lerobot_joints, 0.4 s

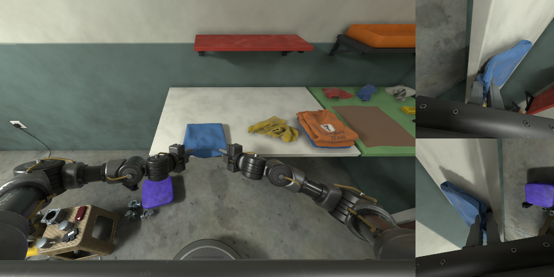R joints 33 33 -61 116 -13 -53 -13, 545 -69 823, 71 45 -54, -60 -1 -80, 8. L joints 54 38 -92 117 2 -53 0, 544 84 823, 72 -43 -54, 60 1 80, 8. Torso joints 699. Base. Head 0 49. Camera 128 0 1392, 66 0 -75, 0 -100 0
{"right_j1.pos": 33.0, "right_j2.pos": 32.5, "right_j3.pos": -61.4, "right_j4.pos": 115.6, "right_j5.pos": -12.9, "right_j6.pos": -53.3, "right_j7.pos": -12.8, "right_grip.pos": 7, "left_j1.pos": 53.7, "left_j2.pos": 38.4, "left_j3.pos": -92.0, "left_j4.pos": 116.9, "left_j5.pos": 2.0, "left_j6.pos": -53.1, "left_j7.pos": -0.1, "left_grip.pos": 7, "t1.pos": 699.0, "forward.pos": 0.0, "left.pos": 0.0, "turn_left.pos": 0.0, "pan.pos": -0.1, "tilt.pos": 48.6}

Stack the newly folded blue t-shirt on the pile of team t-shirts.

{"right_j1.pos": 37.0, "right_j2.pos": 32.1, "right_j3.pos": -59.2, "right_j4.pos": 116.5, "right_j5.pos": -27.2, "right_j6.pos": -54.7, "right_j7.pos": 0.9, "right_grip.pos": 4, "left_j1.pos": 58.0, "left_j2.pos": 38.4, "left_j3.pos": -90.6, "left_j4.pos": 118.1, "left_j5.pos": -11.2, "left_j6.pos": -53.5, "left_j7.pos": 13.1, "left_grip.pos": 4, "t1.pos": 699.9, "forward.pos": -0.1, "left.pos": 0.0, "turn_left.pos": 0.0, "pan.pos": -0.1, "tilt.pos": 48.6}
